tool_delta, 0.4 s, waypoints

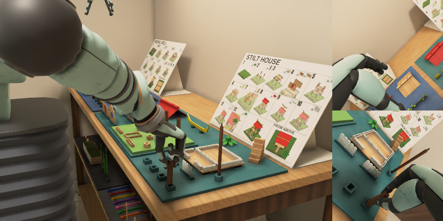R 11 313 645, 0 100 0, 91 0 41, 0, tips 13 31 104, 13 49 106, 6 38 53. L -270 -22 1324, 0 100 0, -91 -1 -41, 81, tips 13 10 103, 18 -89 104, 3 -90 105. Base. Camera 388, 0 28 96, 100 0 0

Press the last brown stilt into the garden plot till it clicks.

R499501495t501508497i501491497m500500500 L500500500 B500500500
